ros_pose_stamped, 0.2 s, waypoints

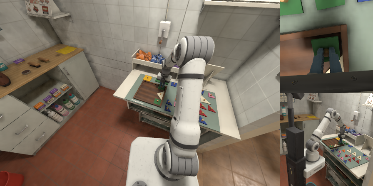R 615 0 54, -1 0 -100, -38 -93 0, 10. Base. Camera 1 156 662, 64 5 -76, 8 -100 0
pose: {position: {x: 0.6154, y: 0.0000, z: 0.0541}, orientation: {x: 0.981, y: -0.193, z: -0.003, w: 0.000}}
gripper: {position: 0.0104}
base: {forward: 0.0000, left: 0.0000, turn_left: 0.000}

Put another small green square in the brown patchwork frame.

pose: {position: {x: 0.6157, y: -0.0010, z: 0.0438}, orientation: {x: 0.981, y: -0.193, z: -0.002, w: 0.000}}
gripper: {position: 0.0000}
